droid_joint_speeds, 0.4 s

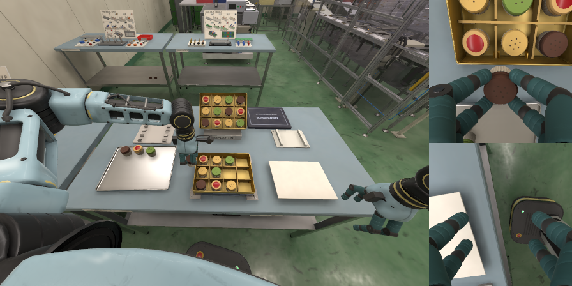R joints 102 94 -107 129 86 -87 -150, 347 -362 973, 0 0 -100, -100 -8 0, 70, tips 19 -43 131, 19 43 131, -19 43 131, -19 -43 131. L joints 104 53 -115 118 91 -75 77, 414 194 950, 0 1 -100, -97 -24 0, 18, tips 19 17 131, 19 -17 131, -19 -17 131, -19 17 130. Torso joints 732. Base. Head 15 50. Camera 128 19 1428, 62 17 -77, 26 -97 0

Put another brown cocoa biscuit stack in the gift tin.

[0.00, 0.00, 0.00, 0.00, 0.00, 0.00, 0.00, 0.38, 0.000, 0.000, 0.000, 0.000, 0.000, 0.000, 0.000, 0.000, 0.000, 0.000, 0.000, 0.000, -0.14, -0.84, 0.18, -0.44, 0.12, 0.02, 0.40, 0.97, 0.000, 0.000, 0.000, 0.000, 0.000, 0.000, 0.000, 0.000, 0.000, 0.000, 0.000, 0.000, 0.001, 0.000, 0.000, 0.000, 0.00, 0.00]
